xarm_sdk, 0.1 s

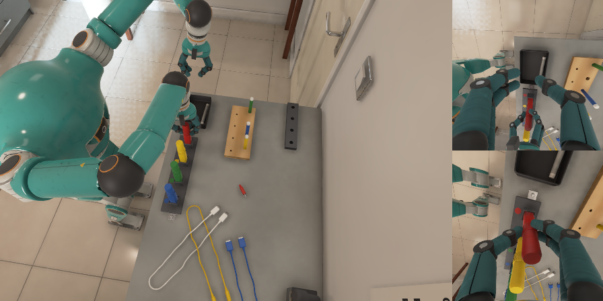R 434 58 113, 0 0 -100, 96 30 0, 14, tips 0 -15 144, 12 13 145, -12 20 146. L 434 249 195, -13 0 -99, 99 0 -13, 24, tips 0 21 145, 12 -20 146, -12 -20 147. Base. Camera 639 -433 948, -6 46 -89, 99 15 2
right.set_servo_cartesian([434.4, 58.4, 112.7, 179.9, -0.2, 107.2])
right.set_gripper_position(94)
right.move_thumb(0.0, -14.8, 144.1)
right.move_index(11.5, 12.8, 145.2)
right.move_middle(-11.5, 19.5, 146.3)
left.set_servo_cartesian([434.1, 249.3, 195.1, -172.5, 0.1, 90.0])
left.set_gripper_position(163)
left.move_thumb(0.0, 21.1, 145.3)
left.move_index(11.5, -20.0, 146.4)
left.move_middle(-11.5, -20.4, 146.7)
base.move(0.0, 0.0, 0.0)

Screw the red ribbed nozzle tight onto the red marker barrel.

right.set_servo_cartesian([433.7, 57.7, 112.7, 179.9, -0.2, 100.7])
right.set_gripper_position(0)
right.move_thumb(0.0, 13.9, 128.2)
right.move_index(11.5, -7.5, 136.2)
right.move_middle(-11.5, -8.5, 133.3)
left.set_servo_cartesian([434.2, 249.1, 195.1, -172.5, 0.0, 90.0])
left.move_thumb(0.0, 21.5, 145.8)
left.move_index(11.5, -19.4, 146.3)
left.move_middle(-11.5, -20.3, 146.7)
base.move(0.0, 0.1, 0.0)
